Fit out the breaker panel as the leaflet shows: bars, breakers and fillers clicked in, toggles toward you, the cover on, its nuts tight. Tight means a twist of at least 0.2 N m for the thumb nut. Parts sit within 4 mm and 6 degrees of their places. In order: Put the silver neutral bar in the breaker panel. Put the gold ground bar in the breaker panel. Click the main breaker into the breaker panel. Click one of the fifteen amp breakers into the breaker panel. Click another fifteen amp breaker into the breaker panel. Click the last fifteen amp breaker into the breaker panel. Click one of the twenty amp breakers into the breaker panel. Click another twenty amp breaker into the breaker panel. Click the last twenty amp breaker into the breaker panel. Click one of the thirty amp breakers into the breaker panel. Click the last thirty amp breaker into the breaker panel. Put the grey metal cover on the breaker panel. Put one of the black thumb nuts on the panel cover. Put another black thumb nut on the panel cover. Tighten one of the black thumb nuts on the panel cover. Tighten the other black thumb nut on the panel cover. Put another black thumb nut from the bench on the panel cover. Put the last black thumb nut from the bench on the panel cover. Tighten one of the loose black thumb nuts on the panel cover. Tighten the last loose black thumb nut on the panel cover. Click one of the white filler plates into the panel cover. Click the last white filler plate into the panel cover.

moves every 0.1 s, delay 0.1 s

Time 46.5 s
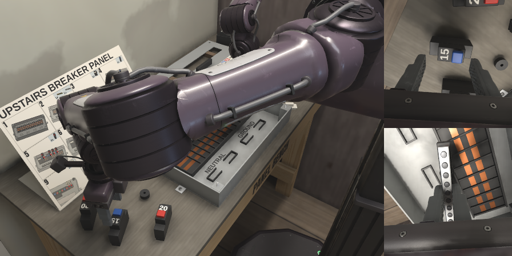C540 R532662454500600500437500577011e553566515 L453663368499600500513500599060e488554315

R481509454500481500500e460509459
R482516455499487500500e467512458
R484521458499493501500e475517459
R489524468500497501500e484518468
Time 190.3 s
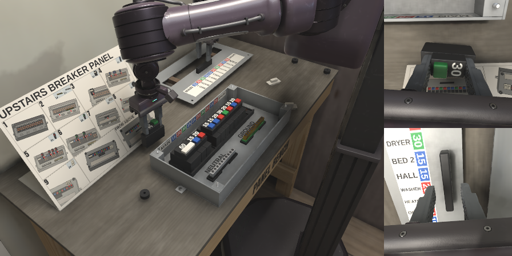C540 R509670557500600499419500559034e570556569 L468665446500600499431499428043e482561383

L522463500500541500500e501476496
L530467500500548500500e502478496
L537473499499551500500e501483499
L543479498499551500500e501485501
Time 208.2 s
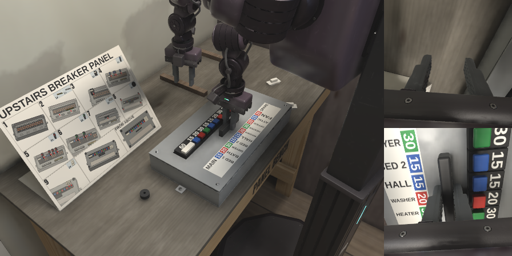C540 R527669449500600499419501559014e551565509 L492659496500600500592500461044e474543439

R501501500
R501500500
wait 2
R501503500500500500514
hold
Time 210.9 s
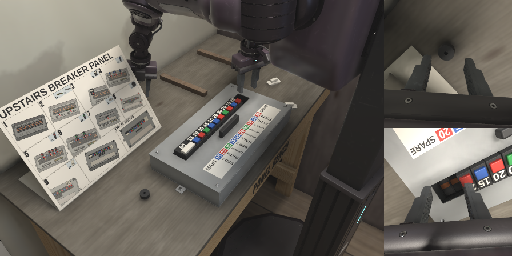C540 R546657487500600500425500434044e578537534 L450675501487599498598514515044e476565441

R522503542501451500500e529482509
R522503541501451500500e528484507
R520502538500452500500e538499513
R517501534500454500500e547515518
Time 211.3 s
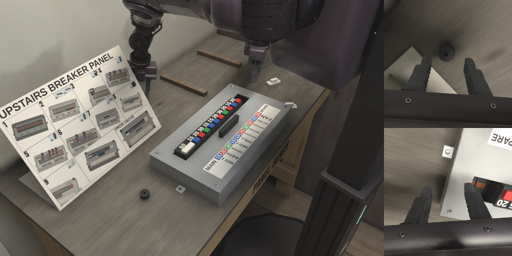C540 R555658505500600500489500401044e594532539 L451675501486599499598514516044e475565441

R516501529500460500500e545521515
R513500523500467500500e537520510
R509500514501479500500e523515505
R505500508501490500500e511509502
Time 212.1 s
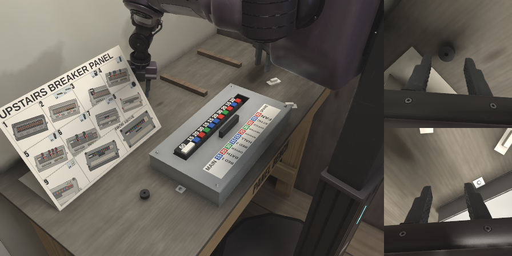C540 R562659519500600500547500412044e613540544 L451675501486599499598514515044e476565441

L499504498
L497511497
L497517496499500500500e511521506
L497518497e513524506
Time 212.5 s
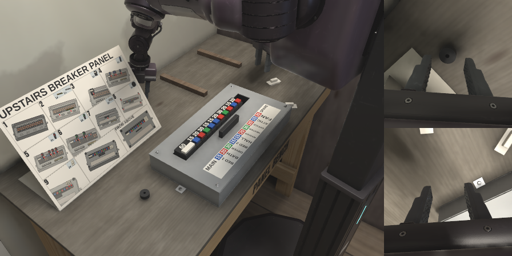C540 R562659519500600500547500412044e612540544 L450678501486599499598514515044e476567442

R500499499 L497515497
L499509498500500500460
L500504498501500500460
L501501498501500500460
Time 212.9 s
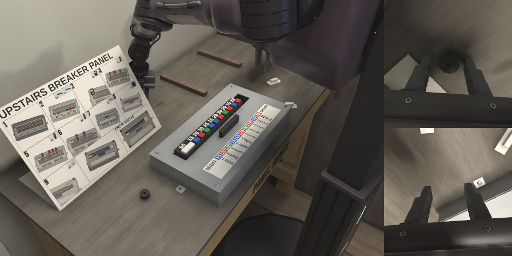C540 R562658519500600500547500412044e613540544 L449685500486599497598514515044e480574443

hold
L501499498
L501499498500500500464
hold
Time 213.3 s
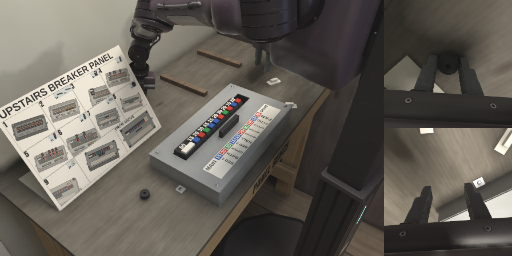C540 R562658519500600500547500412044e613540544 L448685500486599498598514516027e480574443

hold
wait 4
L501495498
L501491498
L505486497500499500500
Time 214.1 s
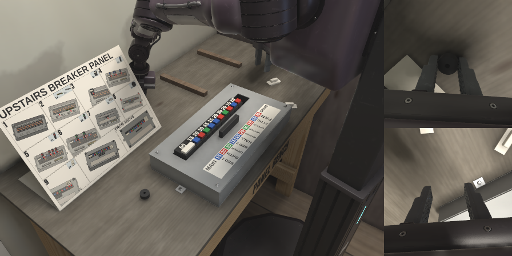C540 R562659519500600500547500412044e612540544 L449684500486599498598514515027e479574443

L512484496500496500500
L522483494500486500500
L531484490500475499500
L538486488500464498500
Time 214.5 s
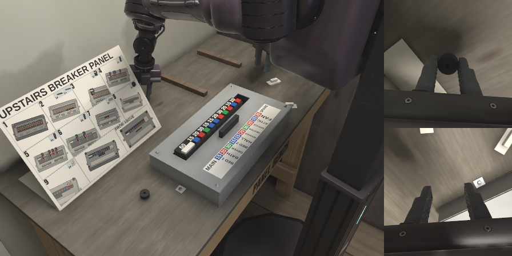C540 R562658519500600500547500412044e613540544 L456678499487599496594514530027e475569440

L544488486501455498500
L544488482501451498500
L541486477501450498500
L536486472501450499500
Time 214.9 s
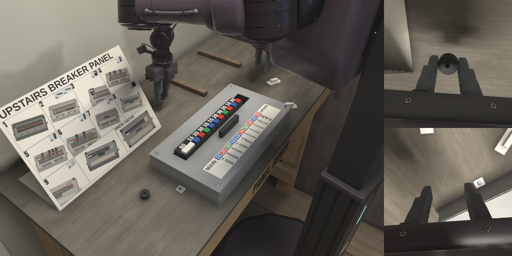C540 R562659519500600500547500412044e613540544 L474672493494599492555510583027e471570434

L530485468502450500500e485494475
L526486465502450500500e484482475
L524487462501449499500e485486471
L521487459501449499500e486494464
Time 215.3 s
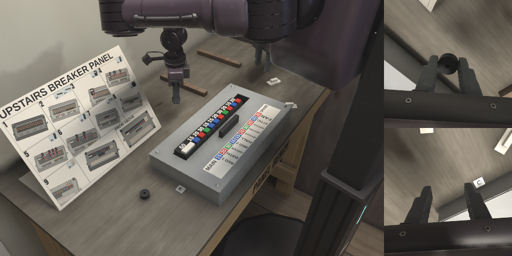C540 R562658519500600500547500412044e612540544 L488665477501600493474507596027e463567419

L518486458502450500500e487491461
L516486457501450501500e490492462
L516488456500450501500
L515490458501450501500e497500463
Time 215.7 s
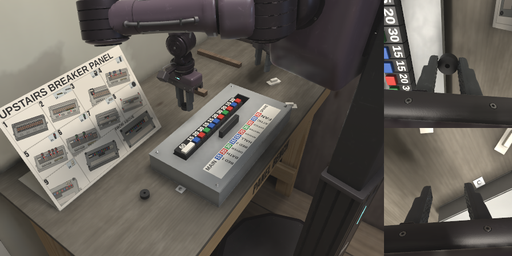C540 R562658519500600500547500412044e612540544 L494660461503600497420504559027e459564406

L513491460501450502500e497493466
L511492463500450502500e499494471
L510495467499451501500e501499475
L509498473499458501500e502503481
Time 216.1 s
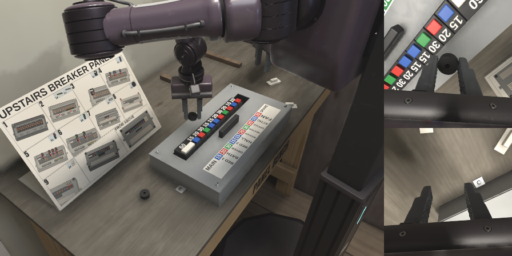C540 R562658519500600500547500412044e612540544 L499656444501600500401501488027e458563390

L507499479499468501500e502503487
L505500486499482501500e501501494
L503501492500493500500
L502501497500498500500
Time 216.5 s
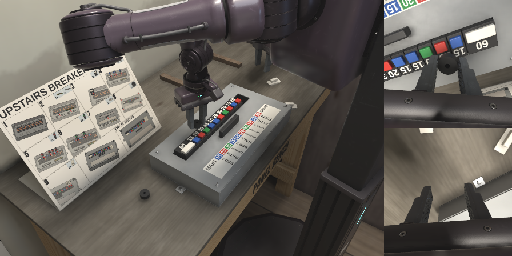C540 R562658519500600500547500412044e612540544 L502656436500600499413500450027e459563382

hold
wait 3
L501500500
hold
hold
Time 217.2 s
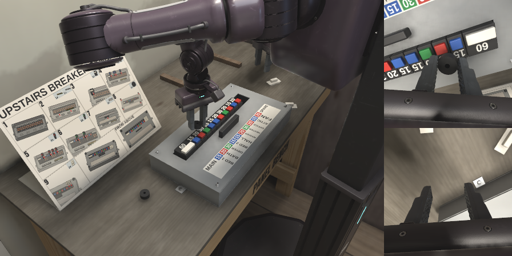C540 R562658519500600500547500412044e612540544 L502656436500600499414500450027e459564383

hold
B496501504
B485506516
L502499498 B470512531
B458516542
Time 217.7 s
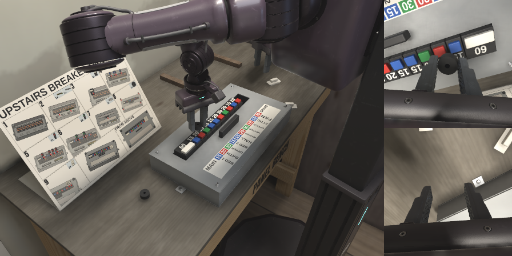C540 R561659517500600500548500413044e611540542 L502657434500600499415500448027e460564378

B453517546
B456516544
B466513535
B481507520
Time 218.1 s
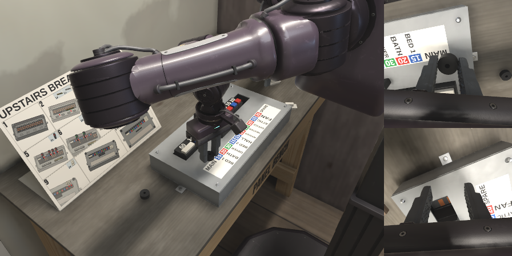C540 R557658492500600501560501420044e603540526 L511656401500600500422500437027e475564343

hold
hold
hold
hold
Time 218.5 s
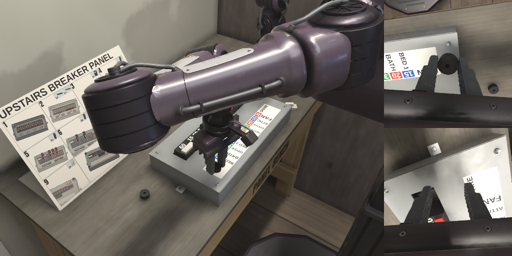C540 R556659488500600500562500422044e601540522 L513656396500600499424500434027e480564336

hold
hold
hold
hold
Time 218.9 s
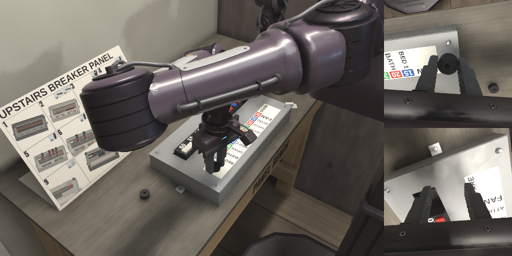C540 R556658487500600501562501422044e601540522 L513656395500600500425500434027e480564335

hold
hold
R506501504500503500500e509506503
R511502511500506500500e522514506
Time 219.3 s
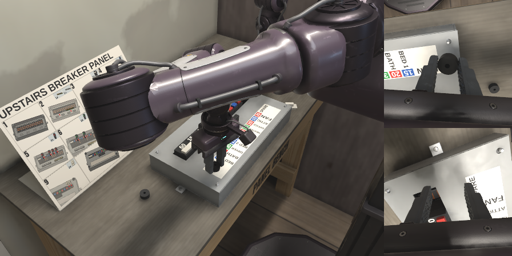C540 R556659488500600500562500422044e601540522 L513656396500600499424500434027e480564335

R518503523500511500500e541522508
R525504534500515500500e555525506
R533506540500518500500e560524500
R538506541500519500500e562521493
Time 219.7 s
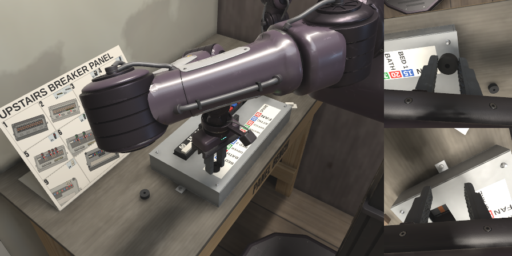C540 R565660500500600500546500411044e625551525 L513656396500600499424500434027e480563335

R541506539500519500500e558519487 Le500503500
R541506537501518500500
R542508536501518500500
R540508535501519500500
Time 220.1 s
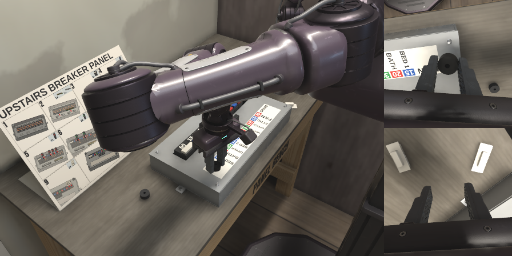C540 R582664517500600500520500402044e648556518 L513656396500600499425500434027e480564335

R541506534500519500500
R543505531500519500500
R545505529500519500500
R545506528500519500500
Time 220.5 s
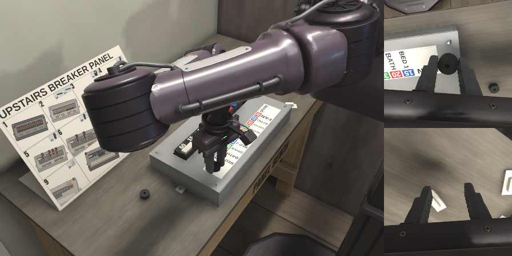C540 R598666530500600500494500400044e659557512 L513656396500600499424500434027e480564335

R545506528501518500500
R544506529501518499500
R544508529500519499500
R544510528500518500500
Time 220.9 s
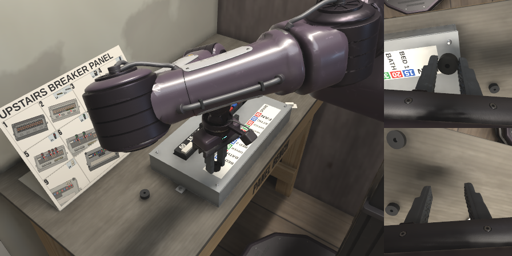C540 R621670545500600500463500407044e666556506 L513656396500600499424500434027e480564335

R539510524500516500500
R532509519501513500500
R520507511501508500500
R510506504501504500500
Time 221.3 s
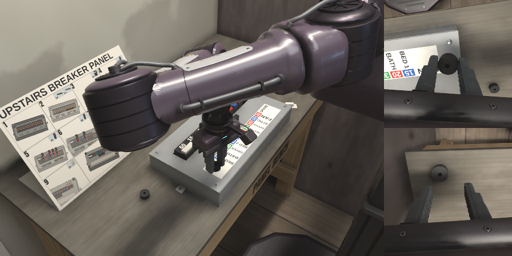C540 R636675556500600500443500418044e666556507 L513656396500600499424500434027e480564335

R504503500
R501500499
hold
hold
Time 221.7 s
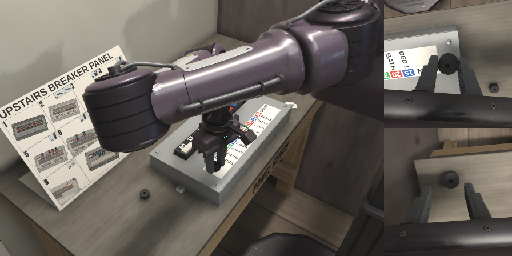C540 R638676556500600500441500419044e665556507 L513656396500600499425500434027e480564335

hold
hold
R499498498
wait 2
R500499498
hold
R500500498
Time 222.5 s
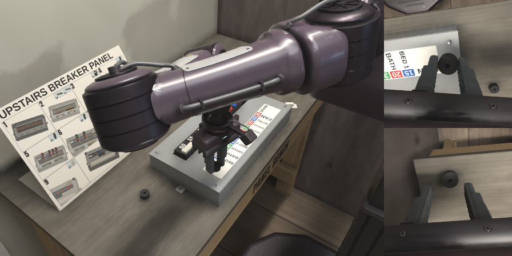C540 R637676556500600500441500419044e665556507 L513656396500600499424500434027e480564335

R500505496
R500511495
R501517496500500499500
R501520497
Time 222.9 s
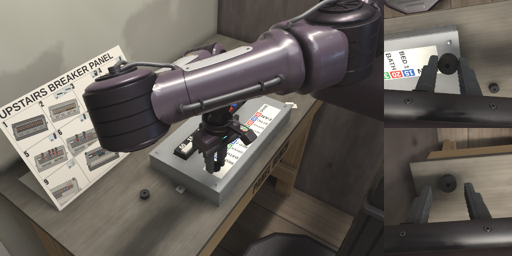C540 R637681555501600500441500419044e663557509 L513656396500600499424500434027e480564335

R501516497500500500500
R501509498500500501460
R501504498500501500460
R500500498500500500460
